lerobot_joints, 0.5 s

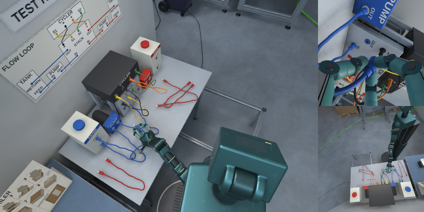R joints -59 3 109 1 -74 3, 352 442 947, 53 82 -22, 16 16 98, 12, tips 0 -14 152, 12 7 151, -12 7 151. Torso joints 706. Base. Camera -64 111 2055, 47 19 -86, 27 -96 -6
{"j1.pos": -58.8, "j2.pos": 2.9, "j3.pos": 108.8, "j4.pos": 0.6, "j5.pos": -74.1, "j6.pos": 3.3, "grip.pos": 8, "thumb_x.pos": 0.0, "thumb_y.pos": -14.0, "thumb_z.pos": 151.9, "index_x.pos": 12.3, "index_y.pos": 7.1, "index_z.pos": 150.8, "middle_x.pos": -12.3, "middle_y.pos": 7.1, "middle_z.pos": 151.0, "t1.pos": 706.4, "forward.pos": 0.0, "left.pos": 0.0, "turn_left.pos": 0.0}

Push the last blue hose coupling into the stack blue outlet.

{"j1.pos": -59.9, "j2.pos": 2.3, "j3.pos": 107.1, "j4.pos": -2.8, "j5.pos": -71.0, "j6.pos": 3.8, "grip.pos": 0, "thumb_x.pos": 0.0, "thumb_y.pos": 0.0, "thumb_z.pos": 144.8, "index_x.pos": -3.0, "index_y.pos": -2.5, "index_z.pos": 141.2, "middle_x.pos": 4.9, "middle_y.pos": -3.0, "middle_z.pos": 140.8, "t1.pos": 706.4, "forward.pos": 0.0, "left.pos": 0.0, "turn_left.pos": 0.0}
